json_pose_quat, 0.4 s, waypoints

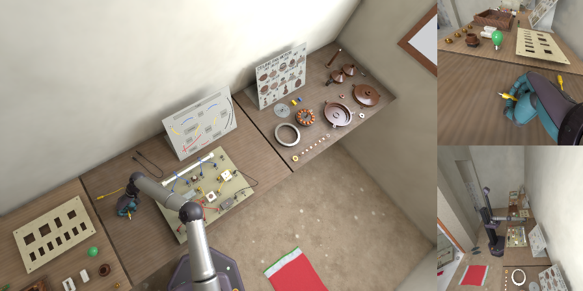R 544 283 -4, -45 -4 -89, -8 100 0, 1, tips 18 35 106, 19 57 108, 7 44 67, -10 41 60, -21 40 54. Base. Camera 276 1 1323, 35 -21 -91, -31 -95 9
{"arm": {"position": [0.544, 0.283, -0.004], "rotation": [0.233, 0.039, -0.972, 0.009], "gripper": 0.001, "thumb": [0.018, 0.035, 0.106], "index": [0.019, 0.057, 0.108], "middle": [0.007, 0.044, 0.067], "ring": [-0.010, 0.041, 0.060], "little": [-0.021, 0.040, 0.054]}, "base": [0.000, 0.000, 0.000]}

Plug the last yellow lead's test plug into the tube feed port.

{"arm": {"position": [0.543, 0.284, 0.001], "gripper": 0.000, "thumb": [0.018, 0.037, 0.105], "index": [0.019, 0.053, 0.106], "middle": [0.007, 0.045, 0.065], "ring": [-0.011, 0.042, 0.057]}}
